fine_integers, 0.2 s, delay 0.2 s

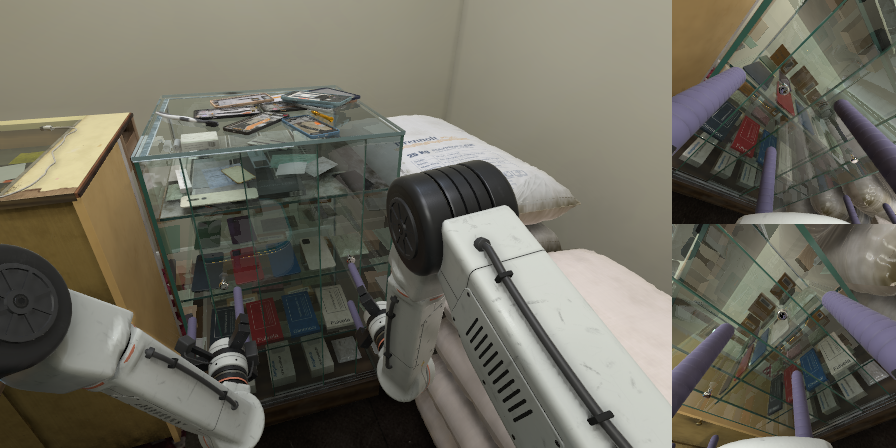R 754 -282 621, 100 -5 0, -5 -100 0, 116. L 746 38 621, 100 0 0, 0 -50 87, 116. Camera 142 -27 1193, 82 -25 -52, -29 -96 0
75370,-28190,62096,21971,-549,21922,11565,74616,3765,62110,15855,9154,15834,11588

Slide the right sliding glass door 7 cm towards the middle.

72990,-28287,62130,21904,-553,21967,11579,72319,3643,62180,15804,9137,15860,11600
